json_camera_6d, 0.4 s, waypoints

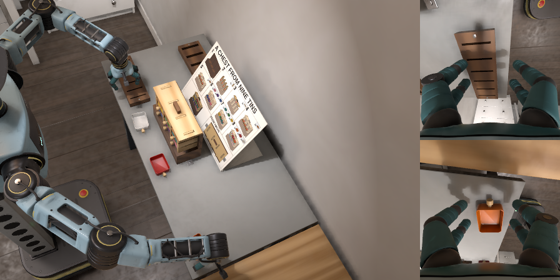R -15 391 1277, -15 39 91, -85 42 -33, 70, tips 19 -43 131, 19 43 131, -19 43 131, -19 -43 131. L -347 -241 1553, -6 37 93, -95 27 -17, 71, tips 19 44 131, 19 -43 131, -19 -43 131, -19 43 131. Base. Camera 1352, 8 -51 -86
{"right": {"position": [-0.015, 0.391, 1.277], "rotation": [0.511, 0.816, -0.269, -0.846, 0.422, -0.327], "gripper": 0.070, "thumb": [0.019, -0.043, 0.131], "index": [0.019, 0.043, 0.131], "middle": [-0.019, 0.043, 0.131], "ring": [-0.019, -0.043, 0.131]}, "left": {"position": [-0.347, -0.241, 1.553], "rotation": [0.318, 0.888, -0.332, -0.946, 0.275, -0.172], "gripper": 0.071, "thumb": [0.019, 0.044, 0.131], "index": [0.019, -0.043, 0.131], "middle": [-0.019, -0.043, 0.131], "ring": [-0.019, 0.043, 0.131]}, "base": [0.000, 0.000, 0.000]}

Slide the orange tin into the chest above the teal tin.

{"right": {"position": [-0.017, 0.407, 1.308], "rotation": [0.511, 0.818, -0.264, -0.846, 0.423, -0.325], "gripper": 0.050, "thumb": [0.019, -0.031, 0.131], "index": [0.019, 0.031, 0.131], "middle": [-0.019, 0.031, 0.131], "ring": [-0.019, -0.031, 0.131]}, "left": {"position": [-0.347, -0.241, 1.553], "rotation": [0.318, 0.888, -0.332, -0.946, 0.275, -0.171], "gripper": 0.071, "thumb": [0.019, 0.044, 0.131], "index": [0.019, -0.043, 0.131], "middle": [-0.019, -0.044, 0.131], "ring": [-0.019, 0.043, 0.131]}, "base": [0.000, 0.000, 0.000]}
